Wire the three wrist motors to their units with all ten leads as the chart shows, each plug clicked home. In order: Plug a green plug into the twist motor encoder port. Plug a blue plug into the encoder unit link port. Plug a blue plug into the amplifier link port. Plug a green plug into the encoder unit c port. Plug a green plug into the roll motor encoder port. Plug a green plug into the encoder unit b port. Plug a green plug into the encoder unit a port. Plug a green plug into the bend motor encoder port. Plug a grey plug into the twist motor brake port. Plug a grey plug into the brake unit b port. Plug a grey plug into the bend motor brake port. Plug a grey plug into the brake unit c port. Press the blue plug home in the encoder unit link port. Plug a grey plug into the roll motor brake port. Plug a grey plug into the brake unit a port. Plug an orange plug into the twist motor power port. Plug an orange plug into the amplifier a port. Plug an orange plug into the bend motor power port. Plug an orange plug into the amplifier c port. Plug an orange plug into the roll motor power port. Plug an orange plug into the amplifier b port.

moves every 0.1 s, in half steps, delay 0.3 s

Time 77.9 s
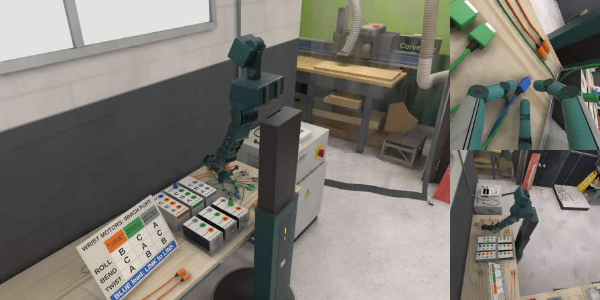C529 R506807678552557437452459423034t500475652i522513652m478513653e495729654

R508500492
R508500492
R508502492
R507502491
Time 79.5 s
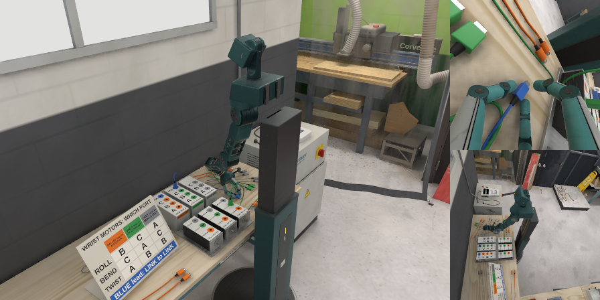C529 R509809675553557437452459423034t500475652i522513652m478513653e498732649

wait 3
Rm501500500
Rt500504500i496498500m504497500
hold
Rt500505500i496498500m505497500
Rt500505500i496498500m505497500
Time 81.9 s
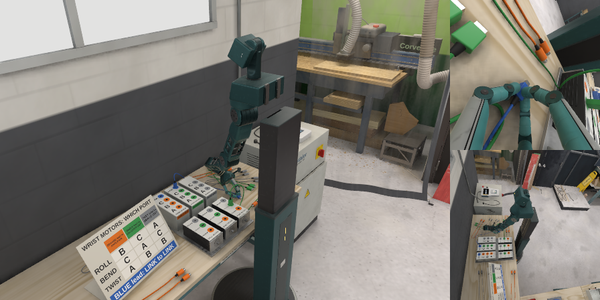C529 R509809675552557437452459423007t500483652i501500649m485508651e498732649

Rt500517491i488493491m523486485
Rt500514493i492496494m519488488
R500498500m519488488
R500492500i492496495m519488488
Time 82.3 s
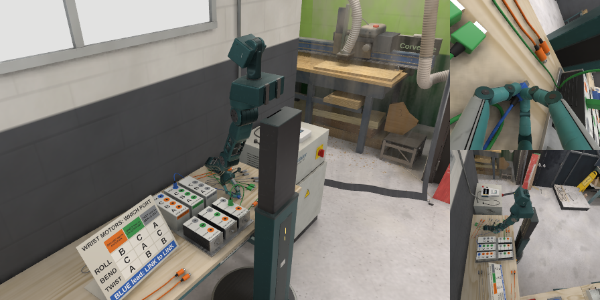C529 R509809675552557437452459423006t500483651i500500648m485508651e498732649

R500484500i492496495m519488488
R502478499
R502474499i493497495m519487488
R500474500m519487488
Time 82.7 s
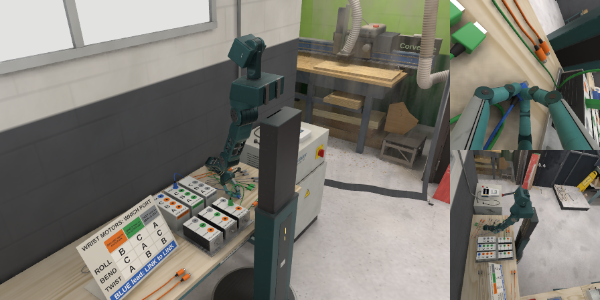C529 R509808675552558437452459422006t500483651i499500647m485508651e498732649

R496474502i493497496m519487488
R485478506503498501500i493497496m519487488
R472480510508496503500i493497496m519487488
R456476514513496505500t499514493i493497496m519487488
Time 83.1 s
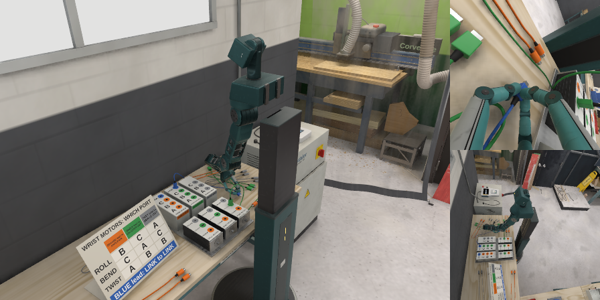C529 R509803675552558437452459422006t500483651i499500648m485508651e500734645

R449468517516496508500t499514493i493498496m519486487
R442466517517496510500t499514493i494498496m519486487
R442466516517494510500t499514493i494498496m519486487
R443464513517494510500i494498496m519486487
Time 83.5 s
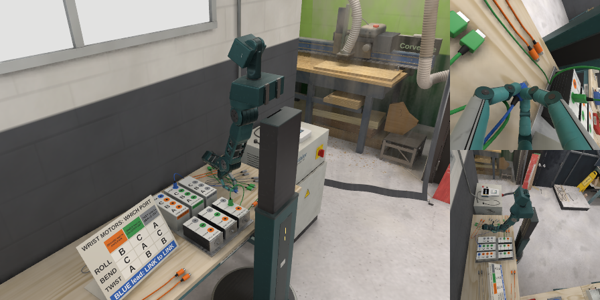C529 R504798677552562442455462419006t500483651i499500648m485508652e499735643

R443464513520494511500t499514492i494498496m519486487
R444464510519496514500t500514493i489494492m519489489
R444462510519496514500
R443462509519494514500
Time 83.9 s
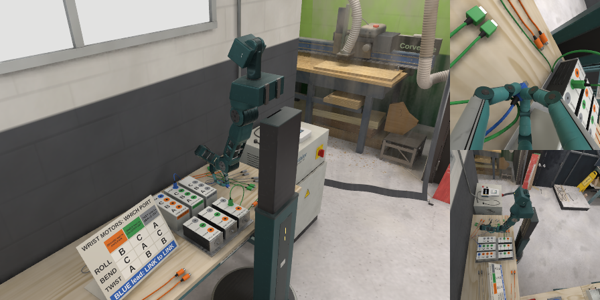C529 R491791680549573453461470413006t500483651i499500648m485508651e497735641

R442462507519494514500
R443462504520494516500
R443462504522494517500
R443462504520494518500
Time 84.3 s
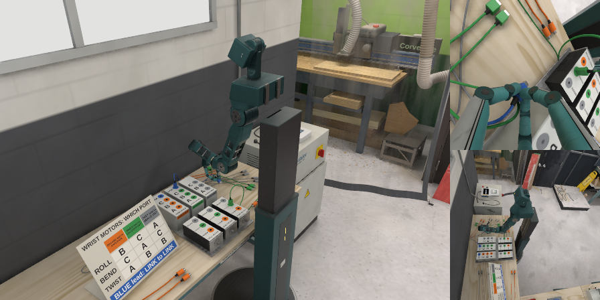C529 R479783683543584466467480408007t500483651i499499648m485508652e495735639

R442460502520496518500
R442458500520496518500
R443460498520496518500
R445460493520496518500
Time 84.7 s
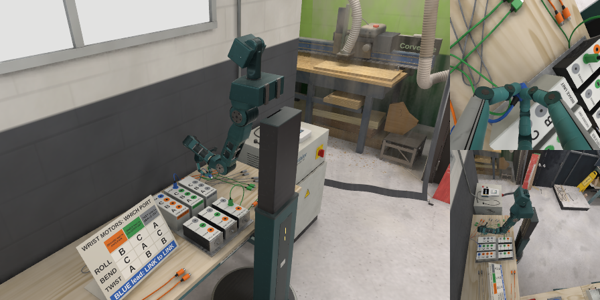C529 R466776684534592482473491404007t500483651i499499647m485508652e492735637

R447460487521498519500
R447462481519498520500
R450466473519498520500
R454472463520498522500
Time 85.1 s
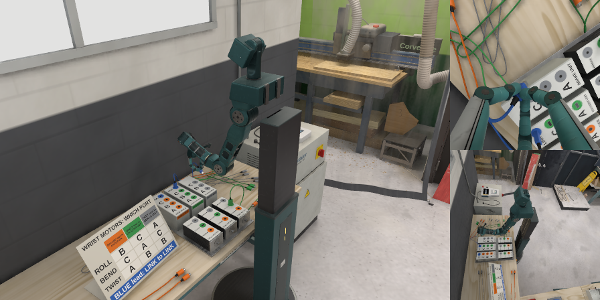C529 R454767684521598497477502403007t500483651i499499647m485508652e489734635

R459478454519498520500
R464486445515498520500
R468494438511498517500
R469504435511496515500
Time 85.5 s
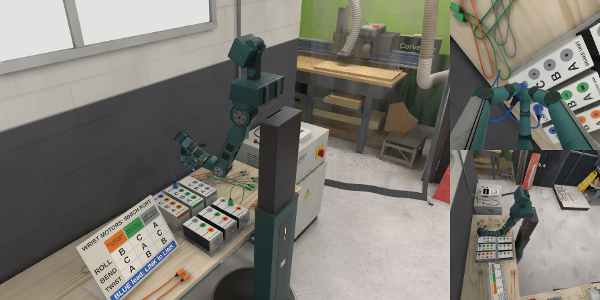C529 R443760679506599512477513404007t500483651i499499647m485508652e489735630

R468510438508496514500
R465514441505496513500
R464516444505496513500
R461518447505496513500
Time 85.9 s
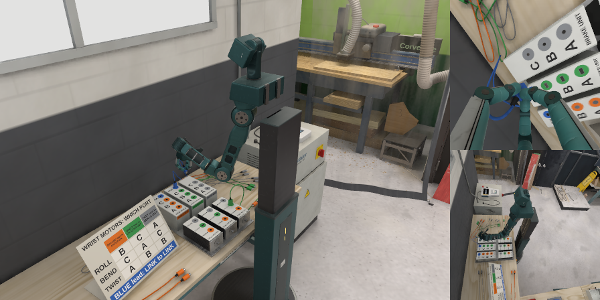C529 R435758666493597522477520405007t500483651i499499647m485508652e492736623

R459520452505498513500
R456524456506498515500
R453528459506496515500
R449530465506496515500
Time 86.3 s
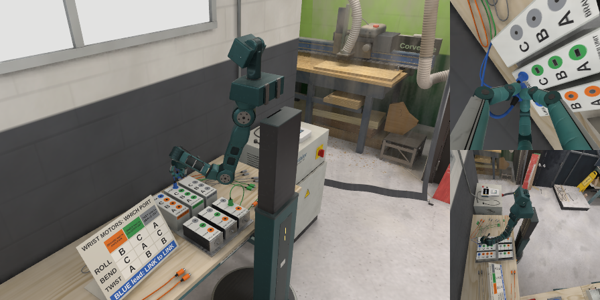C529 R427761654483595527477522405007t500483651i499499647m485508652e493737619

R446528468507496517500t500516492i488493490m521488487
R445528471507496517500t500518490i486492488m523486484
R448526474504496516500t500520489i484491486m526485482
R462520481503496512500
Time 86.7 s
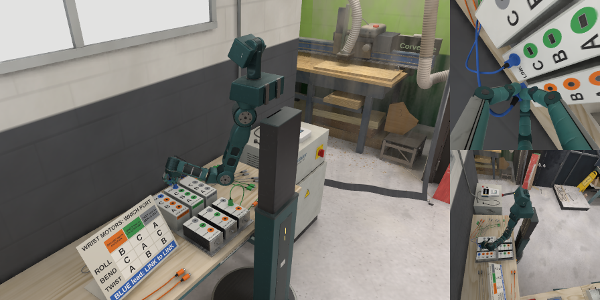C529 R417767646473591531476525406007t500483651i499499647m485508652e492737616

R478512488501498508500
Rt500517491i488493490m522487486
Rt500514493i491495493m518489489
hold
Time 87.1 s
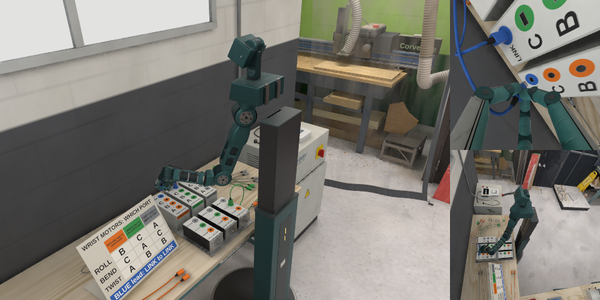C529 R406772641463587534476526406007t500484651i498499647m486508651e488735614

R500502500
hold
R500500500
hold
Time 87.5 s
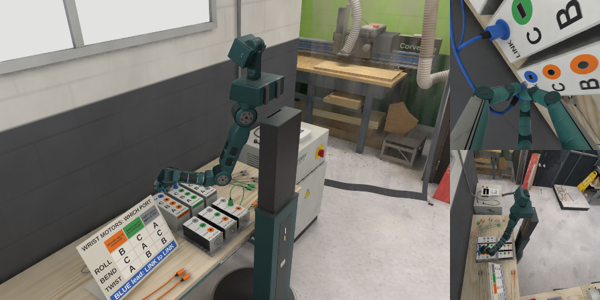C529 R405773640461586533476526406007t500483651i498499647m486508652e488735614

R500502500499498498500
R496508502496498495500
R494512502492498492500
R494512500492498492500
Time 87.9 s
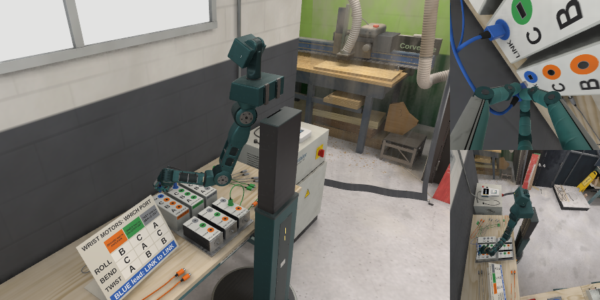C529 R405773640461586533476525406007t500483651i498499647m486508652e488735614

R497510499495498493500
R497508499
R499506498
R500504500
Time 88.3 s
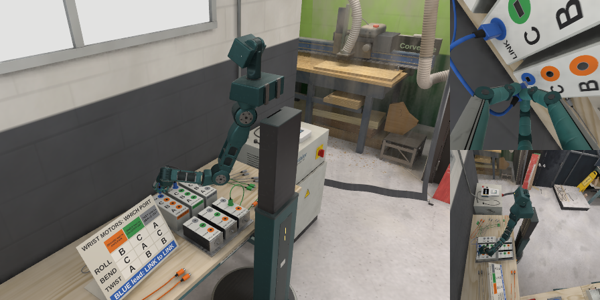C529 R404775640465589529479522405007t500483651i498499647m486508652e486735614

R500504500
hold
hold
hold
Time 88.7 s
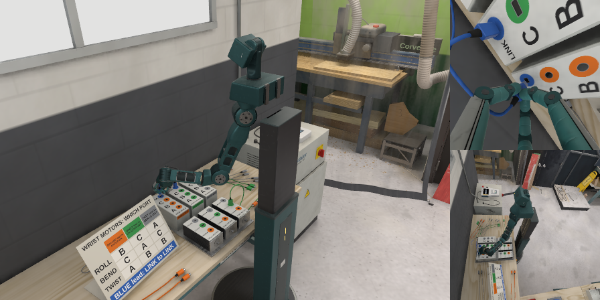C529 R404777640466590528479522405007t500483651i498499647m486508652e485734614

hold
R500500500
R500502500
R500504500
R500504500
R500504500
R500504500
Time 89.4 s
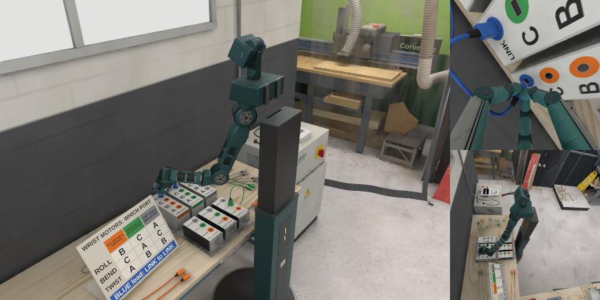C529 R404777640466590528479522405007t500483651i498499647m486508652e485734614

R500504500
hold
R500504500
hold
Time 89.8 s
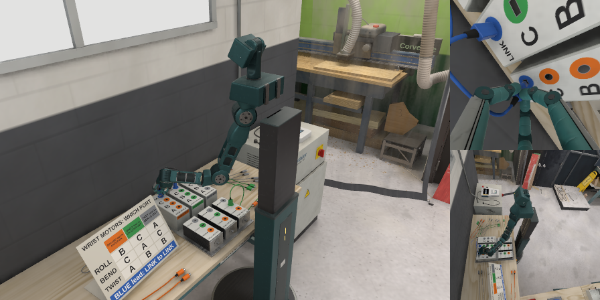C529 R404778640466590528479522405007t500483651i498499647m486508652e485734614

R497506499t500516491i490494492m520487487
R498506501t500519490i488492490m523486485
R498500501t500521488i485491487m526484482
R498500501m526484482
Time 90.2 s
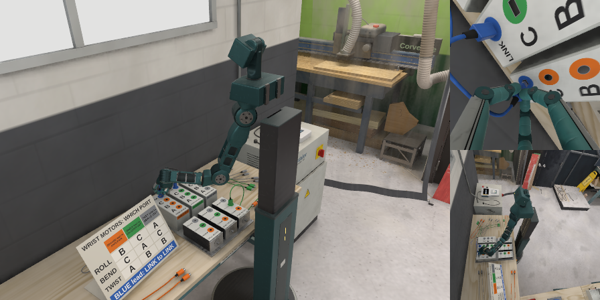C529 R404778640466589528479522405007t500483651i498499647m486508651e485734614

Ri485491487m525484482
Rm525484482
hold
hold
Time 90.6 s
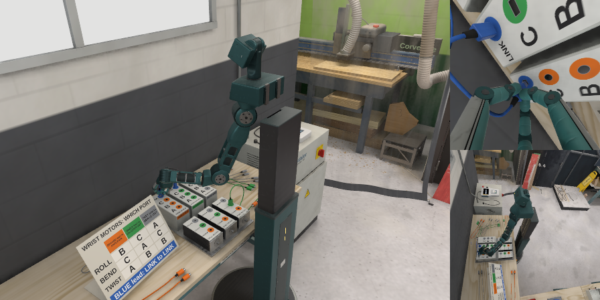C529 R404778640466590528479522405007t500484651i498499647m486508651e485734614

Rt500517491i489493491m521486486
R500500500t500514493i492495494m518488489
R502498499t500516492i491494493m519487488
Rt500515493i492495494m518488489
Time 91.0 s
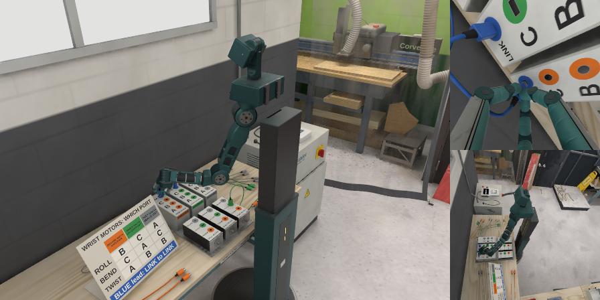C529 R404778640466590528479522405007t500484651i498499647m486508651e485734614

R504500500m518488489
Ri492495494m518488489
R502502499m518488489
R500504500t500515492m518488488
R500504500i493495494m518488488
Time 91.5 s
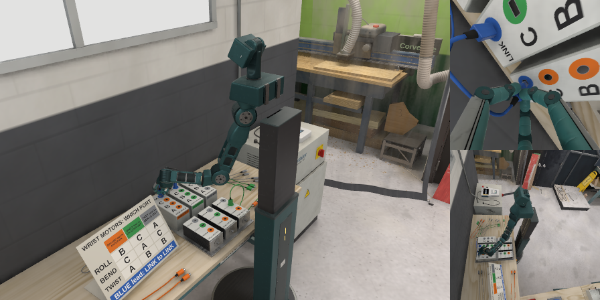C529 R404778640466590528479522405007t500483652i498499647m486508652e486735614

R500504500i493495494m518488488
R499504498m518488488
R500506500m518488488
Rt500517491i491494493m521486487
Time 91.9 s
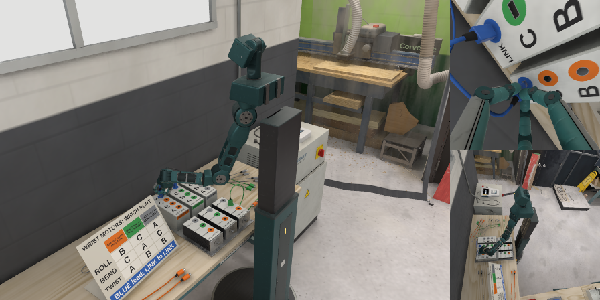C529 R405779640466590528479522405007t500483652i498499647m486508652e486735614

R500506500t500519489i488493490m523485484
R500506500t500521488i486491488m525483482
Rm525483482
Rm525483482
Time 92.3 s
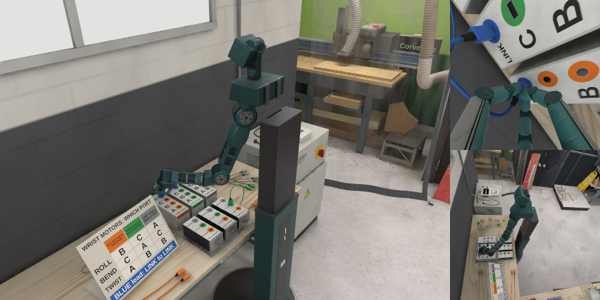C529 R405779640465589528479522405007t500483652i498499647m486508652e486735614

R498504501i487492489m525483482
Ri487492489m525483482
Ri487492489m525483482
R498506501i487492489m525483482
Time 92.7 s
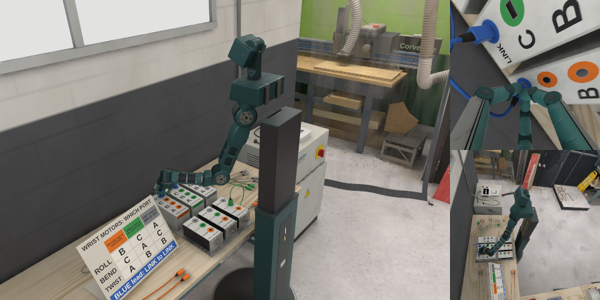C529 R405779640465589528479522405007t500484651i498499647m486508651e486735614

Ri487492489m525483482
R498508501i487492489m525483482
Ri487492489m525483482
R498510501i487492489m525483482
R499510503i487492489m525483482
R499512503m525483482
Rm525483482
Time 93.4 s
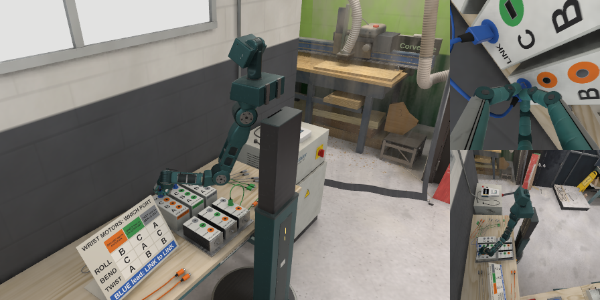C529 R405780639465589529479522405007t500484651i498499647m486508651e486735614

R499514503i487492490m525483482
R498514501m525483482
R498514501m525483482
R498514501i488492490m525483482
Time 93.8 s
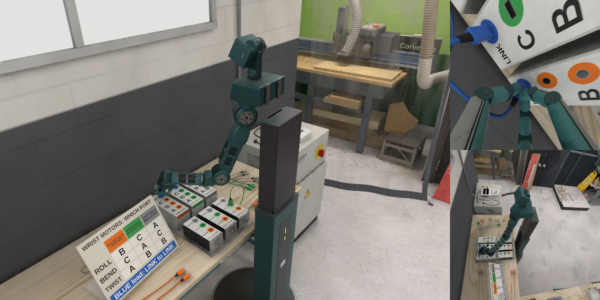C529 R405780640465589529479522405007t500484651i498499646m486508651e486735614

R498514501i488492490m525483482
Ri488492490m525483482
R498512501i488492490m525482481
R499514503i488492490m525482481
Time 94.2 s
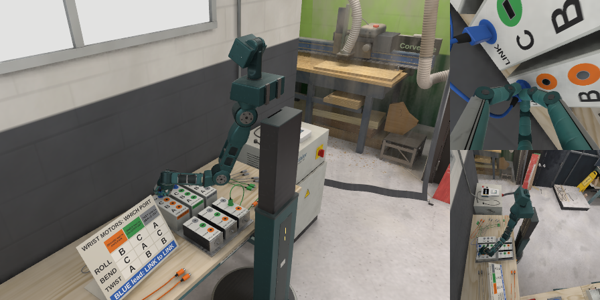C529 R405781639465589529479522405007t500484651i498499647m486508651e486735614

R499516503m525482481
Rm525482481
Rm525482482
Ri488493491m525482482
Rm525482482
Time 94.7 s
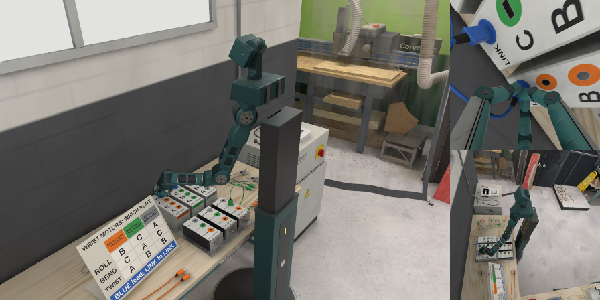C529 R405781639465589529479522405007t500484651i497499646m486508651e486735614

Rm525482482
Rt499521488m525482482
Rm525482481
R497512503m525482481
Ri489493491m525482481
R497510503i489493491m525482481
R499508503i489493491m525482481
R499506503i488493491m525482481
R499504503m525482481
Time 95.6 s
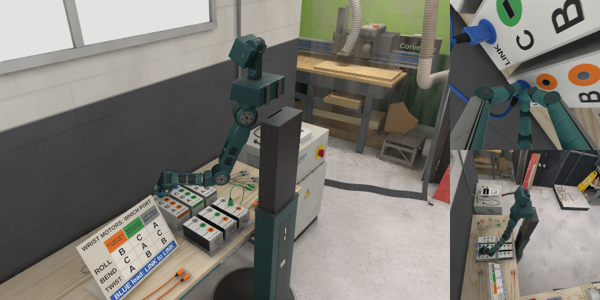C529 R405781640465589529479522405007t500484651i498499647m486508651e486735614

R497502503m525482481
R497500503m525482481
R498500501m525482481
R498500501m525482481
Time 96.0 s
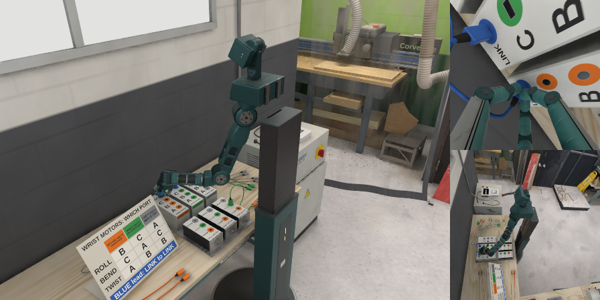C529 R405781640465589528479522405007t500484651i498499647m486508651e486735614

Rt499522487m525482481
Rt499520489i491494493m522483484
Rt499518490i493495495m520484486
Rt499515492i496497497m517485488
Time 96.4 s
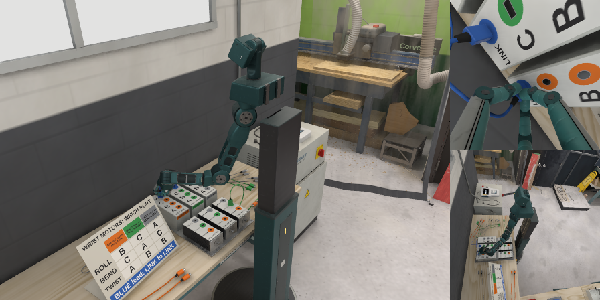C529 R405781640466590528479522405007t500484651i498499647m486508651e486735614

Ri495497497m517485488
Rt499516492m518485488
Rt499516492m518485488
Rt499516492m518485488
R500500500m518485488
R500498500m518485488
Rm518485488
R501496502m518485488
Rt499516491m518485487
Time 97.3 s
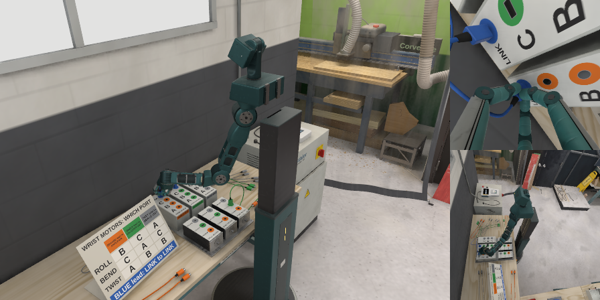C529 R404781640466590528479522405007t500483652i498499647m486508652e486735614

R500494500t499517490i494496495m519484486
R500494500t499519489i491494493m521483484
Rt499521488i489493491m524482482
Rt499522487i488492490m525481480
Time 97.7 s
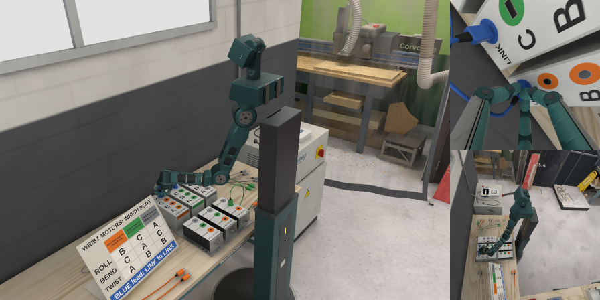C529 R404781640466590528479522405007t500483652i498499648m485508652e486735614

Rt499522487m525481480
R502498499500500500500t499522487m525481480
Rt499522487m525481480
Rt499522487m525481480
Rt499522487m525481480
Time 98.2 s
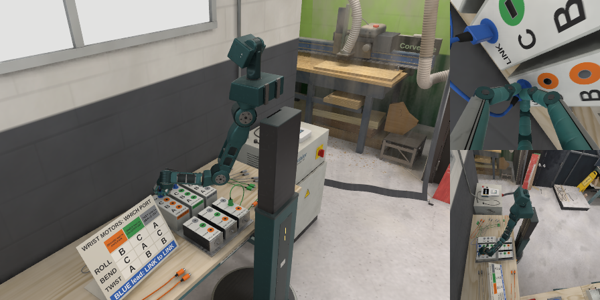C529 R404781640466590528479522405007t500484651i498499647m486508652e486735614

Rt499522487m525481480
Rt499522487m525481480
Rt499520489i489493492m523483483
R500498500498500496500t500509496i495497497m511492494
R500496500495500493500t500499500i501500500m500500501
R500498500493500494500m499500500
Rt500499499i502501500m499501499
R503500501t500499499i502501500m499501499
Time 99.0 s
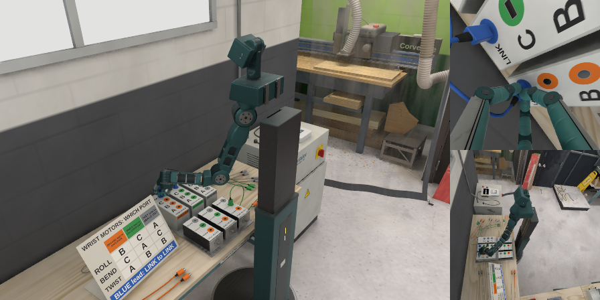C529 R404781640467590527479521405007t500483652i498499648m485508652e485734614

Rt500497499i504502500m497502499
Rt500494500i513507503m495503500
Rt500495501i517510504
R500500500t500499501i515509504m499501501
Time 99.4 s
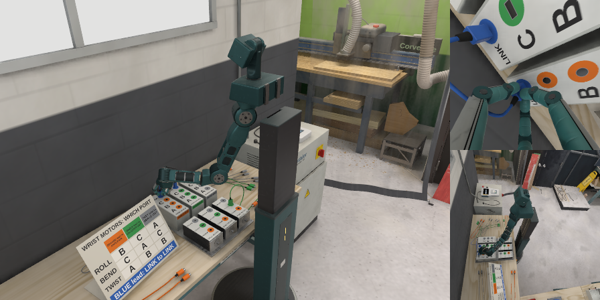C529 R404780640469592525480519404010t500481652i499500647m483510652e484734615

Rt500502501m501499501
R500494500i505503501
R502486499
R503482497
